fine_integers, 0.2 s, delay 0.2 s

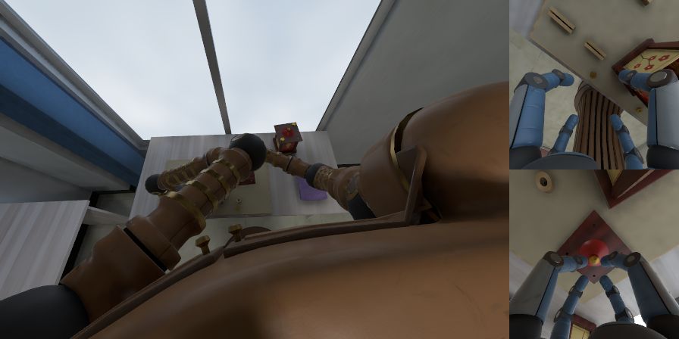R 585 -120 849, 0 0 -100, 97 -24 0, 40, tips 0 -30 179, 30 0 179, 0 30 178, -29 0 179. L 449 247 944, 0 0 -100, 91 -41 0, 116, tips 0 74 179, 63 0 179, 0 -62 179, -62 0 179. Camera 95 -24 1846, 41 -15 -90, -35 -94 0
58459,-11983,84917,24755,19323,-29,3998,0,-3002,17914,3001,12,17881,-19,2956,17850,-2942,9,17851,44869,24742,94400,26310,17107,-18,11620,0,7365,17907,6321,-1,17907,-15,-6215,17885,-6193,2,17877

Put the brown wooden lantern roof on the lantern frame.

58438,-11915,84462,24734,19336,-15,4019,0,-2968,17871,3013,13,17832,-19,2993,17865,-2979,9,17866,44853,24766,92531,26304,17108,-6,8181,0,5518,17908,4327,-1,17912,-15,-4311,17887,-4285,2,17879
